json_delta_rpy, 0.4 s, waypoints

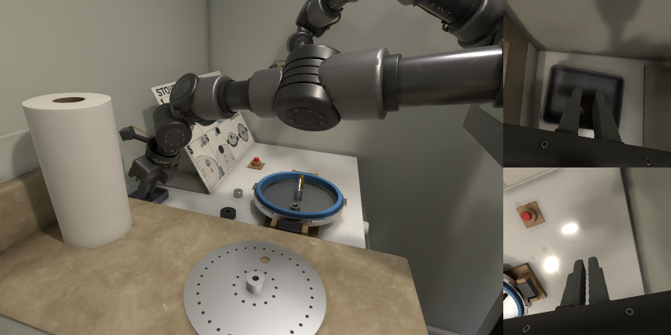R 579 -257 160, 0 0 -100, 0 -100 0, 6. L 815 186 31, 47 -2 -88, -4 -100 0, 16. Base. Camera 360 645 391, 33 -84 -43, -92 -38 4

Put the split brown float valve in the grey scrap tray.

{"right": {"position": {"x": -0.1, "y": 0.2, "z": 0.1}, "grip": 0.07}, "left": {"position": {"x": -0.2, "y": 0.6, "z": 0.8}, "rotation": {"roll": 0.0, "pitch": 0.0, "yaw": -0.8}, "grip": 0.32}, "base": {"forward": 0.5, "left": 0.0, "turn_left": 0.0}}
